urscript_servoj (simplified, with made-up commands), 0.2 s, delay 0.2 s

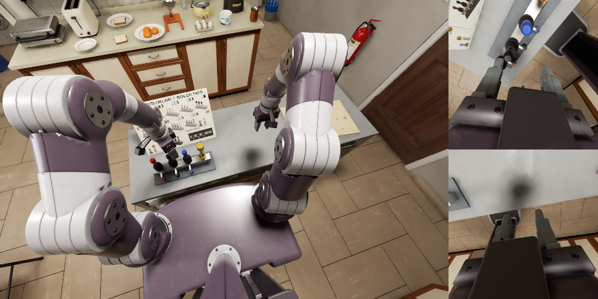R joints 20 16 31 102 1 31 -21, 394 -308 1076, 0 1 -100, 1 -100 -1, 40. L joints -13 9 33 108 1 29 -53, 376 114 1088, 1 -1 -100, -91 -43 0, 65. Torso joints 856. Base. Camera 4 -18 1713, 45 -13 -89, -27 -96 0
right: servoj([0.3463, 0.2775, 0.5492, 1.7721, 0.0104, 0.5455, -0.3616])
right: rq_move(146)
left: servoj([-0.2269, 0.1605, 0.5787, 1.8900, 0.0136, 0.5030, -0.9166])
left: rq_move(78)
set_torso([0.856])
set_base([0.000, 0.000, 0.0000])

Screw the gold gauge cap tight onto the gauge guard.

right: servoj([0.3460, 0.2773, 0.5493, 1.7723, 0.0093, 0.5450, -0.3604])
left: servoj([-0.0986, 0.1134, 0.5898, 1.9443, 0.0003, 0.4898, -0.7470])
